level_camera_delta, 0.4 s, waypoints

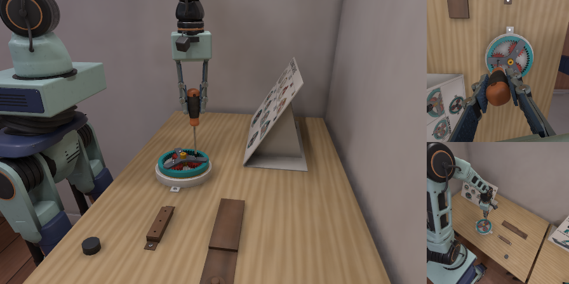R -54 251 784, 0 100 1, -99 0 -10, 31. Base. Camera 466, 0 42 91, 100 1 0

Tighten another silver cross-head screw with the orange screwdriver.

R496505502499593501489 B500500500
